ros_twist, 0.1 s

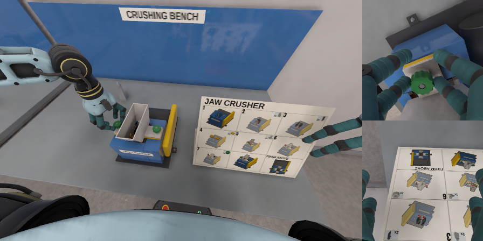R 284 -368 271, 0 0 -100, 0 100 0, 112, tips 19 -66 131, 19 66 131, -19 66 131, -19 -66 131. L 373 280 182, 0 0 -100, 89 -45 0, 22, tips 19 19 131, 19 -19 131, -19 -21 131, -19 20 132. Camera 126 6 542, 60 5 -79, 9 -100 0

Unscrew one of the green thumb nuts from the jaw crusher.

right_twist: {linear: {x: 0.000, y: 0.000, z: 0.000}, angular: {x: 0.00, y: 0.00, z: 0.00}}
right_gripper: {position: 0.112}
right_thumb: {thumb_x: 0.000, thumb_y: 0.000, thumb_z: 0.000}
right_index: {index_x: 0.000, index_y: 0.000, index_z: 0.000}
right_middle: {middle_x: 0.000, middle_y: 0.000, middle_z: 0.000}
right_ring: {ring_x: 0.000, ring_y: 0.000, ring_z: 0.000}
left_twist: {linear: {x: -0.023, y: 0.005, z: -0.001}, angular: {x: -0.02, y: 0.06, z: 1.46}}
left_gripper: {position: 0.022}
left_thumb: {thumb_x: 0.000, thumb_y: 0.000, thumb_z: 0.000}
left_index: {index_x: 0.000, index_y: 0.000, index_z: 0.000}
left_middle: {middle_x: 0.000, middle_y: 0.000, middle_z: 0.000}
left_ring: {ring_x: 0.000, ring_y: 0.000, ring_z: 0.000}
